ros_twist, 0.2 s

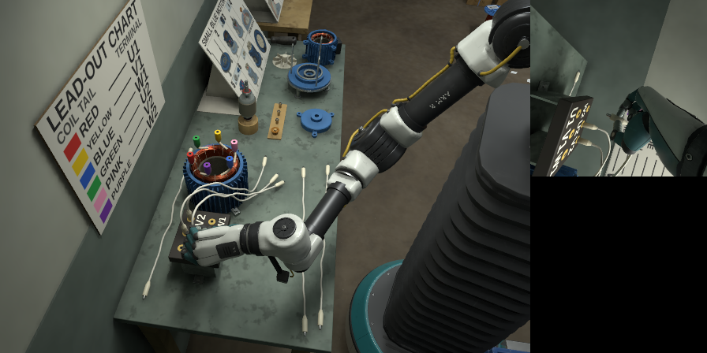R 414 -637 175, -33 -86 -40, 92 -38 6, 1, tips 18 34 106, 19 55 109, 7 45 63, -10 43 56, -22 42 51. Base. Camera 752 -300 911, -58 -28 -77, -44 90 0

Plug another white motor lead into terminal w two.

twist: {linear: {x: 0.011, y: -0.111, z: -0.004}, angular: {x: -0.37, y: 0.37, z: 0.24}}
gripper: {position: 0.000}
thumb: {thumb_x: 0.005, thumb_y: -0.002, thumb_z: -0.001}
index: {index_x: 0.000, index_y: 0.000, index_z: 0.000}
middle: {middle_x: 0.000, middle_y: 0.000, middle_z: 0.000}
ring: {ring_x: 0.000, ring_y: 0.000, ring_z: 0.000}
little: {little_x: 0.000, little_y: 0.000, little_z: 0.000}
cmd_vel: {linear: {x: 0.000, y: 0.000}, angular: {z: 0.00}}
